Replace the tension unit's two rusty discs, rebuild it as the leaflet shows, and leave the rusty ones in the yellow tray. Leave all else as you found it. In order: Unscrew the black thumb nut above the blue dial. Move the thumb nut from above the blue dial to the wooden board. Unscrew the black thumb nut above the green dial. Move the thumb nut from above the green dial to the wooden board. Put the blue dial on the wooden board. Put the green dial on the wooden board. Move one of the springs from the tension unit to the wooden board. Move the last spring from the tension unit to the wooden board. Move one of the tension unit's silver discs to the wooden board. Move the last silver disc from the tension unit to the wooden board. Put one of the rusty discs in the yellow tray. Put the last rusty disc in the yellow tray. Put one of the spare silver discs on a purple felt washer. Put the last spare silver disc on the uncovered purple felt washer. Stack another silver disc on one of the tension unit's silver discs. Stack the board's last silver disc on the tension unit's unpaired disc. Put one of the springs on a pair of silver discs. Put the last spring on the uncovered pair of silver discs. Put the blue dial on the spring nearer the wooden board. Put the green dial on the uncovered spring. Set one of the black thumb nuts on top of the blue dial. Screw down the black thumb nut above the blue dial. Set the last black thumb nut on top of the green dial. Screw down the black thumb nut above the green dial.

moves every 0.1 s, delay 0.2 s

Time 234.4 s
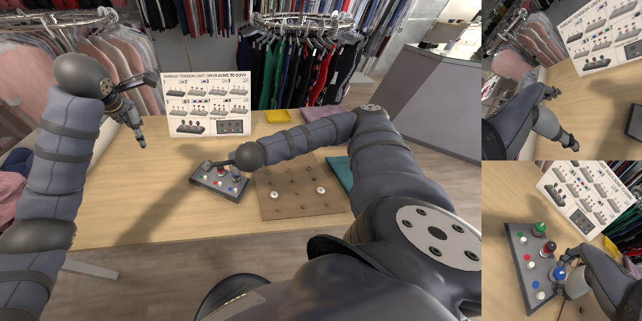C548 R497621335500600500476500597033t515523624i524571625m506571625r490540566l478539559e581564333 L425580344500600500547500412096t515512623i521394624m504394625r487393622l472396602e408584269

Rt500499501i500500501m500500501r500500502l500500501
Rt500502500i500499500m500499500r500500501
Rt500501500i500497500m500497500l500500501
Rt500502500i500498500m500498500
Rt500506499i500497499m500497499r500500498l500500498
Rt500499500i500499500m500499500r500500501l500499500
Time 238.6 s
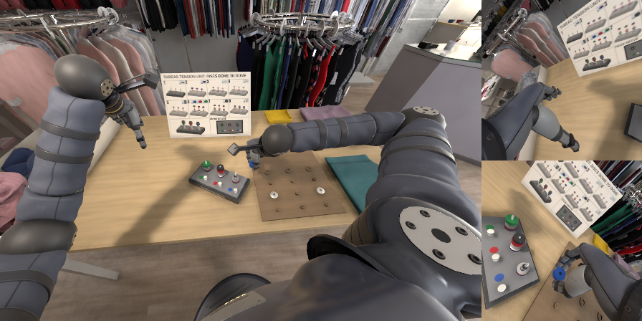C548 R514615344500600500476500597024t515526625i523565626m507565626r490540564l479540558e602560320 L425580344500600500547500412096t515512623i521394624m504394625r487393622l472396602e407585269

R520520507
R517521505
R512519504t500506499i500498500m499498499
R507515503t500509498i500496499m499497498r500500497l500500498
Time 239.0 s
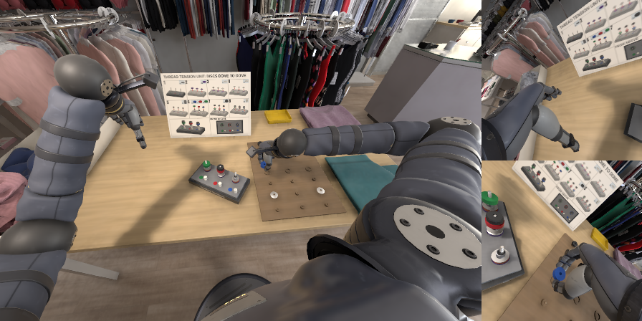C548 R525623348500600500476500597024t515526624i523565625m507565626r490540564l479540558e611560312 L425580344500600500547500412096t515512623i521394624m504394625r487393622l472396602e407585269

R504510502t500509498m500496498
R502506502l500500498
Rr500500497l500501498
Rl501501498
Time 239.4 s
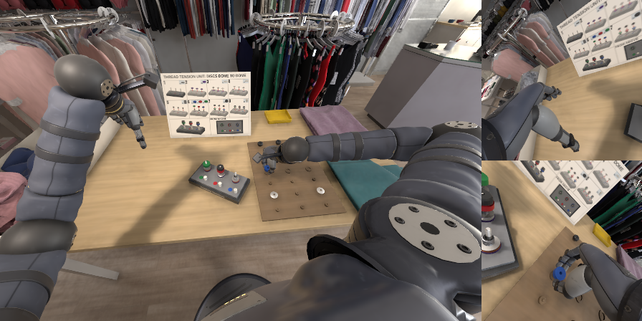C548 R529629350500600500476500597022t515528624i524565625m506565625r490540562l479540556e612561309 L425580344500600500547500412096t515512623i521394624m504394625r487393622l472396602e407585269

Rr500500497l500501498
hold
R500500500r499501498l500500498
R500502500
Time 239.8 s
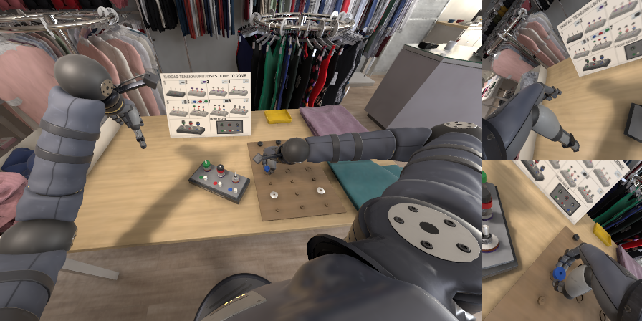C548 R529630350500600500476500597022t515528624i524565625m507565625r491540559l479541554e612561309 L425580344500600500547500412096t515512623i521394624m504394625r487393622l472396602e407585269

R501504500
R501505500t501508498r500501499l500501499
R500505500
R500505500
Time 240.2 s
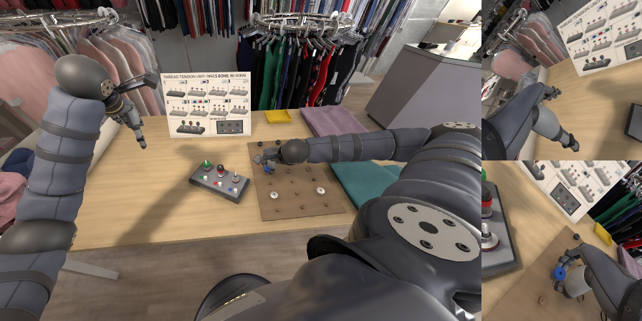C548 R530631350500600500476500597022t515528624i524565625m507565625r490541557l479541552e612561309 L425580344500600500547500412096t515512623i521394624m504394625r487393622l472396602e407585269

R500504500r500501499l500500499
R500503500
hold
hold
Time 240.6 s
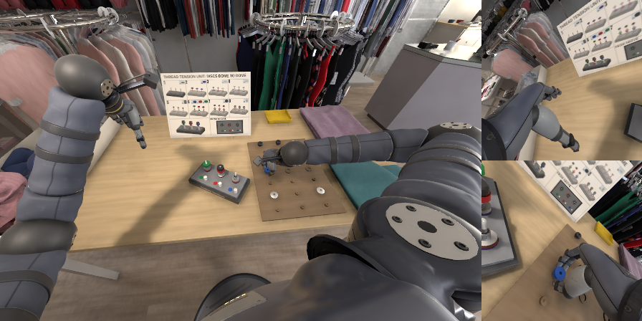C548 R530633350500600500476500597022t515528624i524565625m507565625r490542556l478542551e612562310 L425580344500600500547500412096t515512623i521394624m504394625r487393622l472396602e408585269

hold
Rt500504500i500498500m500498500
Rt500501500i500499500m500499500
Rt500499500i500501500m500501500
Rt500498500i500503500m500503500
hold
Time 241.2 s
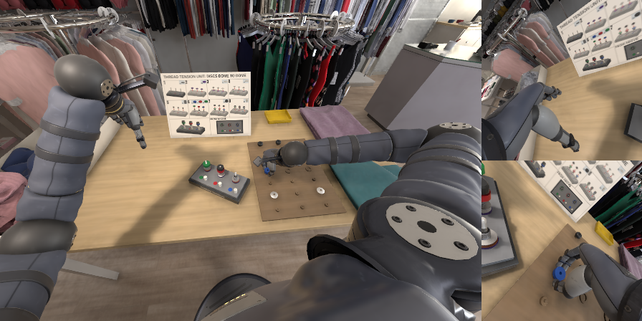C548 R530634350500600500476500597023t515527624i524565625m507565625r490543556l478542551e612562310 L425580344500600500547500412096t515512623i521394624m504394625r487393622l472396602e407585269

hold
Ri500501500m500502500r500498503l500499501
Rt500499500i500501500r500498506l501498505
Rt500494500i500506500m500506500r500499505l501499504
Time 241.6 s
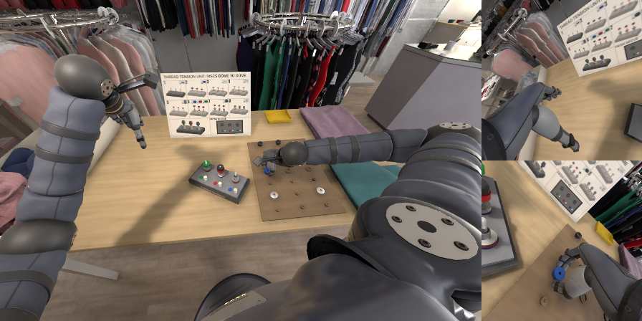C548 R530634350500600500476500597028t515525624i524568625m507568625r490543556l478542551e612562310 L425580344500600500547500412096t515512623i521394624m504394625r487393622l472396602e407585269

Rr500500503l501499506
Rr500500502
Rr500500502l500499504
Rr500500502
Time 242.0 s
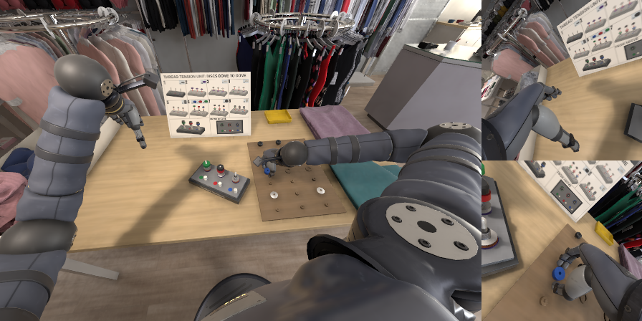C548 R530634350500600500476500597037t515521624i524573625m507573625r490541561l479540556e612562310 L425580344500600500547500412096t515512623i521394624m504394625r487393622l472396602e407585269

Rr500500502
Rr500500502
Rr500500502
hold
R500498500
R500496499
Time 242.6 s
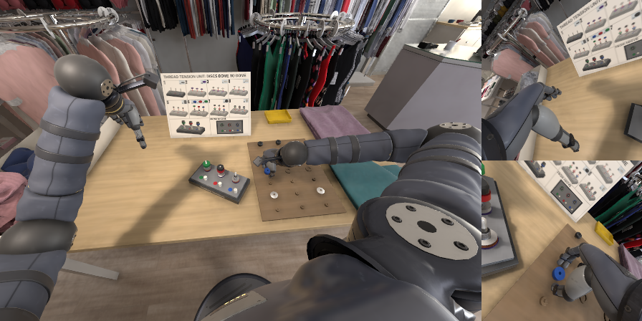C548 R530634350500600500476500597040t515519624i524574625m507574625r490541566l479539560e612562310 L425580344500600500547500412096t515512623i521394624m504394625r487393622l472396602e407585269

R500492499
R500488499
R500483500
R500478500
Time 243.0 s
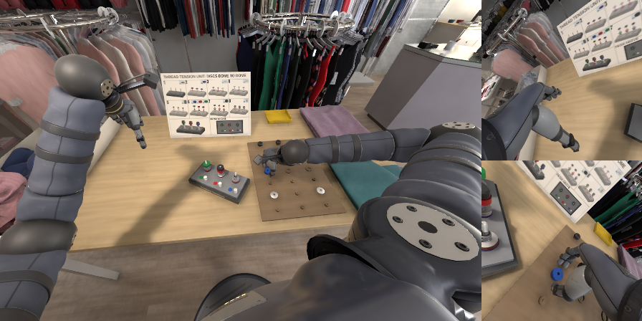C548 R530631350500600500476500597040t515519624i524574625m507574625r490541566l479539560e612561309 L425580344500600500547500412096t515512623i521394624m504394625r487393622l472396602e407585269

R496473500
R488469500e494493508
R477474499e484494519
R467484499
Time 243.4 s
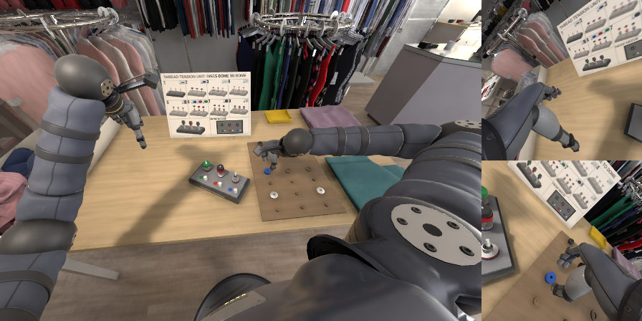C548 R528621350500600500476500597040t515519624i524574625m507574625r490541566l479539560e613560308 L425580344500600500547500412096t515512623i521394624m504394625r487393622l472396602e407585269

R460491499
R456493499
R455493499e456500532
R455493500e454497529
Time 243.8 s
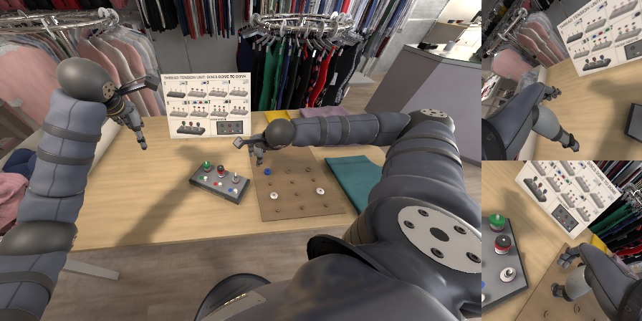C548 R513615350500600500476500597040t515519624i524574625m507574625r490541566l479539560e603560319 L425581344500600500547500412096t515512623i521394624m504394625r487393622l472396602e407585269

R455494500
R455494500
R456493500
R459496499
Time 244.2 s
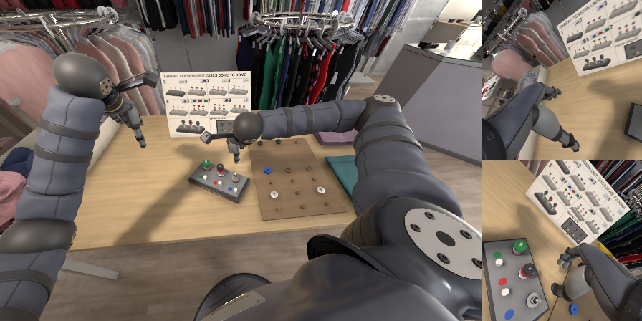C548 R493610350500600500476500597040t515519624i524574625m507574625r490541566l479539560e583558332 L425579343500600500547500412096t515512623i521394624m504394625r487393622l472396602e408584269

R462497499
R467499499
R474503498t500499500
R482508498e481501502
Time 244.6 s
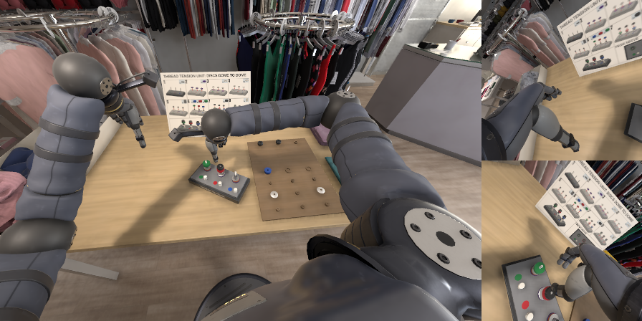C548 R475608350500600500476500597040t515519624i524574625m507574625r490541566l479539560e564558338 L425580344500600500547500412096t515512623i521394624m504394625r487393622l472396602e408584269

R490511499i499501500m500501500
R495512501t500499500
R498511500
R499508500i500501500
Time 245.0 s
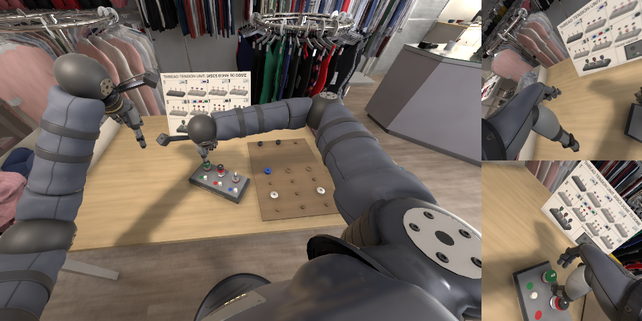C548 R468612349500600500476500597041t515519624i524575625m507575625r490541566l479539560e555559339 L425580344500600500547500412096t515512623i521394624m504394625r487393622l472396602e408585269

R500505500
R500502500
hold
hold
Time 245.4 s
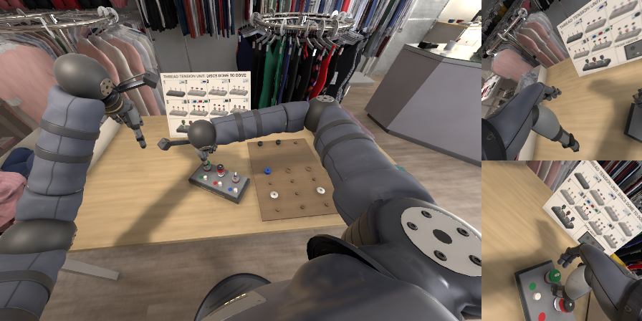C548 R468616349500600500476500597042t515518624i523576625m507575625r490541566l479539560e554562339 L425580344500600500547500412096t515512623i521394624m504394625r487393622l472396602e408585269

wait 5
R500502500
R500504499m500499500
R500506500t501505500i500498500m499497499r500500499l500500499
R500506500t500502500m500498500r500499500l501500500
R500506500t500503500m500498500
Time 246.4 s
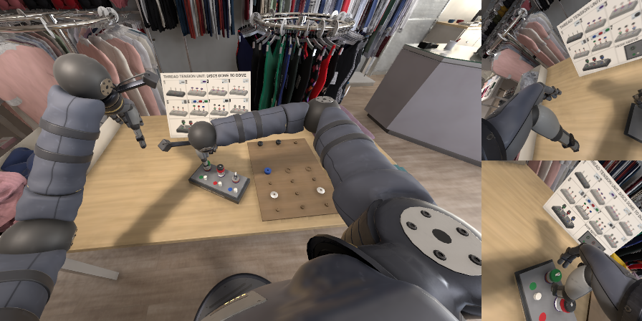C548 R468617349500600500476500597042t515518624i523576625m507575625r490541566l479539560e554562339 L425580344500600500547500412096t515512623i521394624m504394625r487393622l472396602e408585269

R501506500t500500501i500499500m500500501r500500501
R501506500t500500501
R500505500t500499500
R500502500m500500499
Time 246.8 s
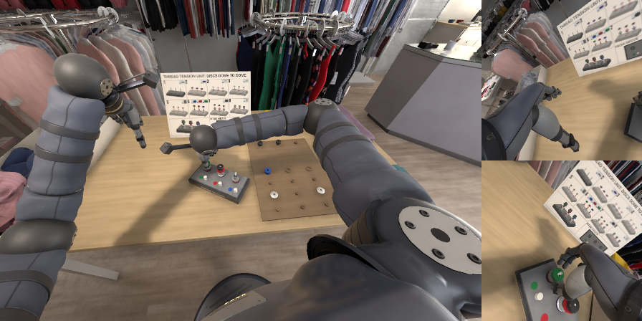C548 R468620349500600500476500597037t515521625i523574625m506573626r490540566l479539560e554564339 L425580344500600500547500412096t515512623i521394624m504394625r487393622l472396602e408585269

hold
Rt500504500i500497500m500496500
Rt500504499i500499500m500498500r500500499
Rt501508498i500497499m500496499r500500497l500500498
Rt500501500i501500500m500499500r499500500l499500500
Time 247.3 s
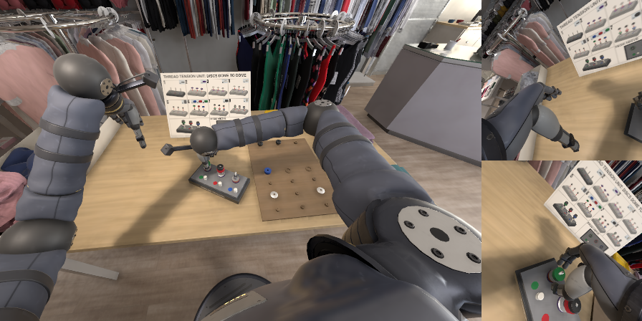C548 R468621349500600500476500597036t515521625i523573625m506572625r490540566l479539560e554564339 L425580344500600500547500412096t515512623i521394624m504394625r487393622l472396602e408585269

Rt500503500i500498500m500498500r500500499l500500499
Rt499498501i500499501m500500501r500500501l500500501
Rt500501500i500499500m500499500
Rt500501500i500498500m500497500r500500501
Ri500499500m500499500
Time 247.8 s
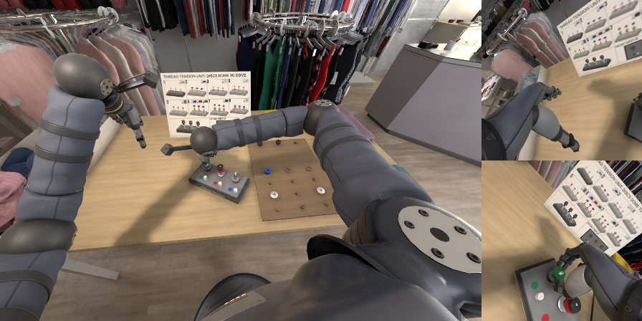C548 R468620349500600500476500597028t515526624i524570625m506569625r490540565l479539559e554564339 L425580344500600500547500412096t515512623i521394624m504394625r487393622l472396602e408585269

Rt500505499i500497500m500497499r500500499l500500498
Rt500499500i500500501m500499500r500500501l500501500
Rt500503499i500498499m500497499r500500499l500500499
Rt500507499i499497499m500496499r500500497l500500498
Rt500506499m500497499l501500497
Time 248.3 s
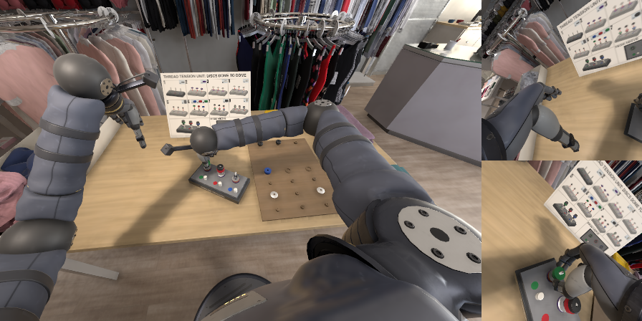C548 R468620349500600500476500597025t515527624i524568626m506567625r490540566l479539559e554564339 L425580344500600500547500412096t515512623i521394624m504394625r487393622l472396602e408585269

Ri500498500r500500497
Rt500506499m500496499r500500497l501501498
Ri500497499l500500498
Rr500500497l500500498
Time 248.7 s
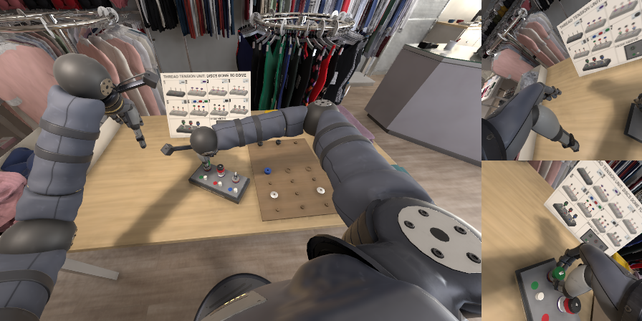C548 R468620349500600500476500597023t515529624i524567625m506566625r490540562l479539556e554564339 L425580344500600500547500412096t515512623i521394624m504394625r487393622l472396602e408585269

R500498500t500507498l500500498
R500496500m500496499r500501498l500501498
R500493500r500501498
R499491500m500495499l500501499
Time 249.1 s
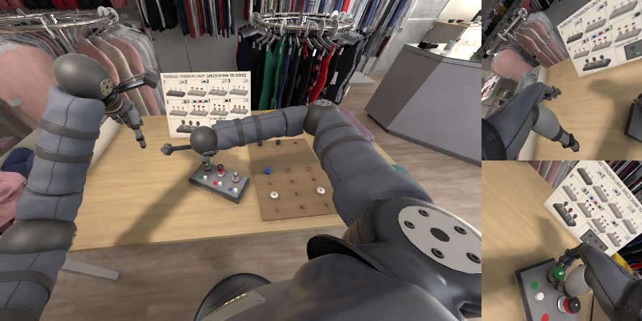C548 R468620349500600500476500597022t515529624i524566625m506566625r490540559l479540553e554564339 L425580344500600500547500412096t515512623i521394624m504394625r487393622l472396602e408585269

R499490500
R500490499r500501499l500501499
R500491499
R500490500
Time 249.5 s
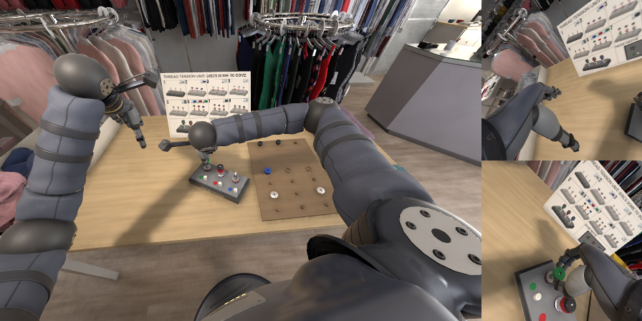C548 R468616349500600500476500597022t515529624i524566625m506565626r490541557l478541552e554563339 L425580344500600500547500412096t515512623i521394624m504394625r487393622l472396602e408585269

R501487500r499501499e500490500
R504484499
R513488500
R523494502
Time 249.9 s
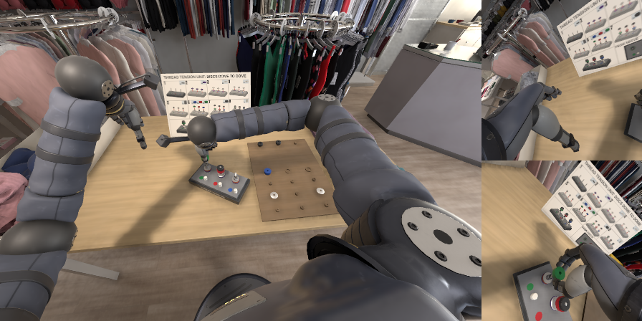C548 R468612349500600500476500597022t515529624i524566625m506565626r490542556l478542551e554562339 L425581344500600500547500412096t515512623i521394624m504394625r487393622l472396602e408586269

R532498504
R538501505
R543501504
R545500504e547496485
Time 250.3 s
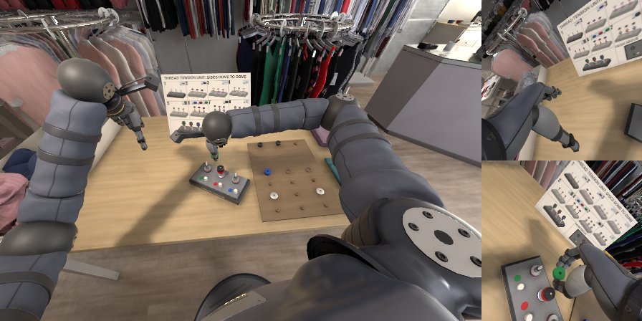C548 R479610350500600500476500597022t515529624i524566625m506565626r490542556l478542551e564560338 L425582344500600500547500412096t515512623i521394624m504394625r487393622l472396602e408586268

R545501504
R544503504
R544505503
R543507501
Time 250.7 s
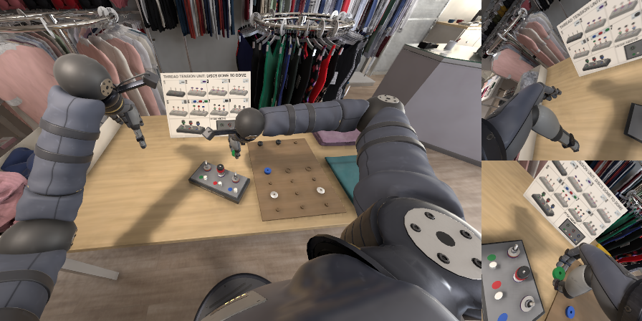C548 R499609352500600500476500597022t515529624i524566625m506565626r490542556l478542551e584558332 L425580344500600500547500412096t515512623i521394624m504394625r487393622l472396602e408585269

R542506502
R542506503
R541508502
R541512501
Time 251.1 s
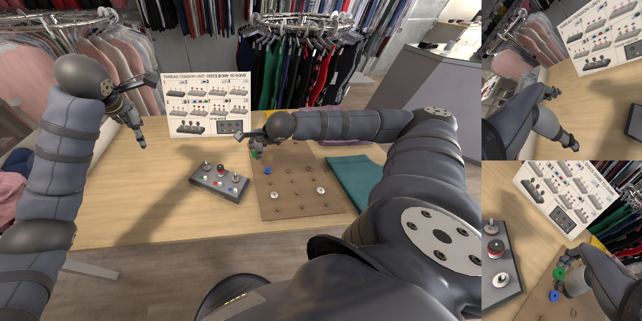C548 R518612353500600500476500597022t515529624i524566625m506565626r490542556l478542551e603559319 L425580344500600500547500412096t515512623i521394624m504394625r487393622l472396602e407585269

R542512500t501508499i500498500m499495498r500501499
R541512498
R535513498
R528514499t500505499m500496498r500500501
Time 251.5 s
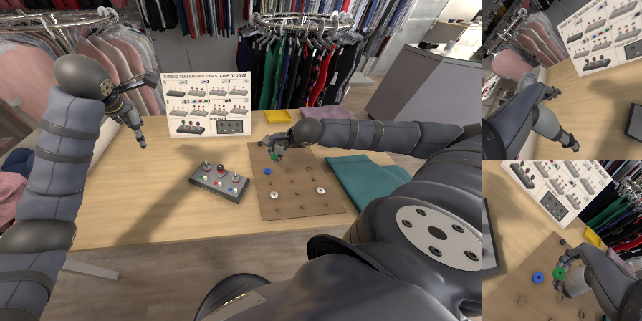C548 R537617354500600500476500597022t515529624i524567625m506565625r490543556l478542551e617558303 L425580344500600500547500412096t515512623i521394624m504394625r487393622l472396602e407585269

R521515500t500503499i499499500l500500501
R516516499t500502499m501497499r500499503l501499502
R512517499t500502499m501498499r500499503l501499503
R509516499i501500500m500499500r500499503l501499503
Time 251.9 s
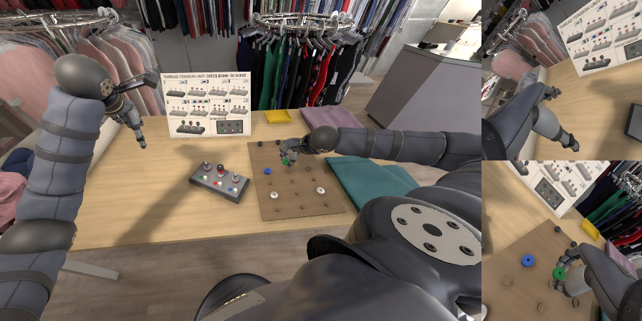C548 R548624353500600500476500597023t516528624i524567625m506565625r490543557l478542552e623556292 L425580344500600500547500412096t515512623i521394624m504394625r487393622l472396602e407585269

R506512500t500504499r500499503
R503507500t500506499i500499500m500497499r500500501
R501503499t500507499i499498500m500496499r500500499l500500499
R500501499i499497499r500501498
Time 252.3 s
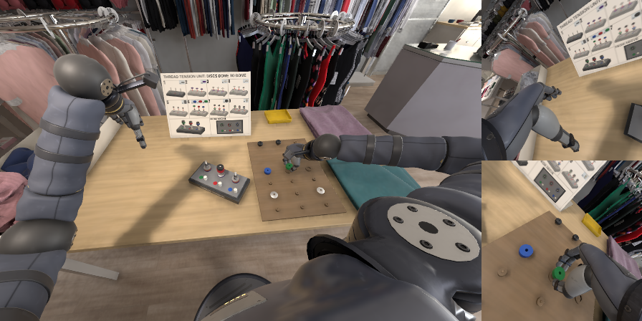C548 R552630353500600500476500597023t516528624i524567625m506566625r490541561l479540555e624555290 L425580344500600500547500412096t515512623i521394624m504394625r487393622l472396602e407585269

Rt500505499r500501498l500500498
Rt499503499i500499500l500500499
Rm500497499r500500501l500500501
Rt499502499m500498499r500499502
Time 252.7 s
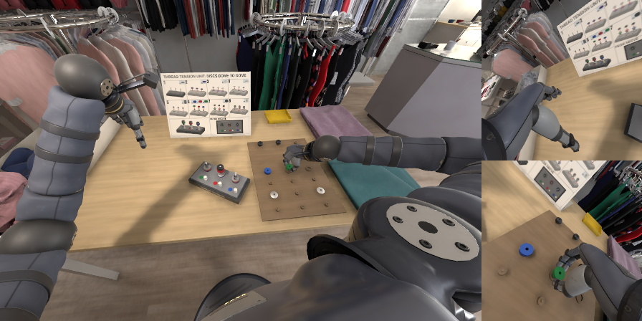C548 R552630353500600500476500597022t516529624i524566625m506565625r490542559l479540553e624555290 L425580344500600500547500412096t515512623i521394624m504394625r487393622l472396602e407585269

Rt500502500r500499503l501500502
R500501500t500501500l501499502
R500503500t500502500r500500502
R500505500i500501500m500499500l500500502
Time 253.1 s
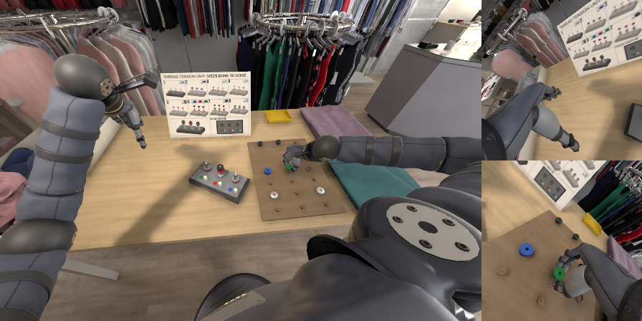C548 R552630353500600500476500597023t515527624i524566626m506565625r490541561l479540555e624555290 L425580344500600500547500412096t515512623i521394624m504394625r487393622l472396602e407585269

R501506500t500502500r500500501
R501505500r500499501l500500501
R500504500i500499500
Rr500500501
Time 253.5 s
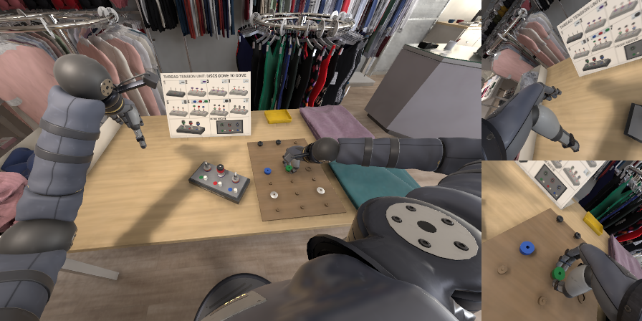C548 R552633353500600500476500597024t515527625i524567626m506566626r490541563l479540557e624555291 L425580344500600500547500412096t515512623i521394624m504394625r487393622l472396602e407585269

Rl500500501
Rr500500501
hold
Rt500501500m500499500
hold
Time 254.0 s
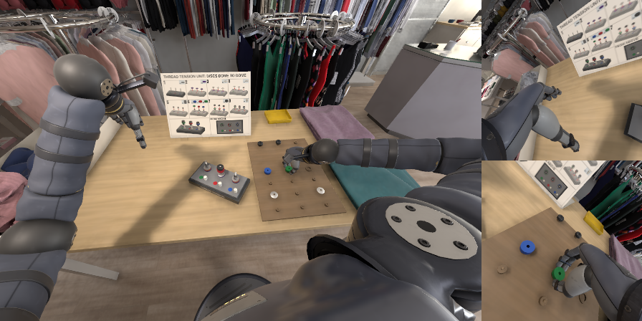C548 R552633353500600500476500597024t515527625i524567626m506566626r490541564l479540558e624555291 L425580344500600500547500412096t515512623i521394624m504394625r487393622l472396602e407585269

Rt500499500i500501500m500501500
Rt500498500i500503500m500502500
Rt500496500i500504500m500504500
hold
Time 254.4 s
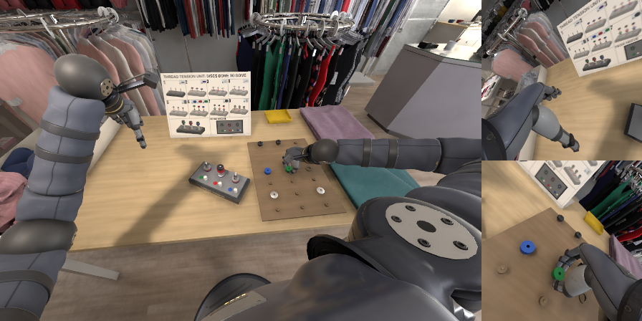C548 R552633353500600500476500597025t515527625i524567626m506566626r490540565l479540558e624555291 L425580344500600500547500412096t515512623i521394624m504394625r487393622l472396602e407585269

Ri500501500
Rr500500501l500500501
Rt500498500i500502500m500503500
Rt500496500i500504500m500505500r500500501
hold
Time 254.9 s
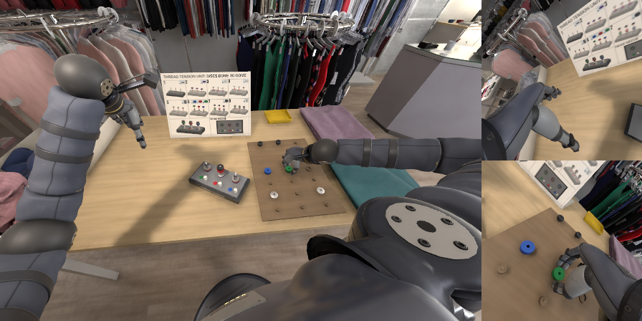C548 R552633353500600500476500597032t515523625i524571626m506570626r490540565l479540559e624555291 L425580344500600500547500412096t515512623i521394624m504394625r487393622l472396602e407585269

hold
hold
Rm500500499
hold
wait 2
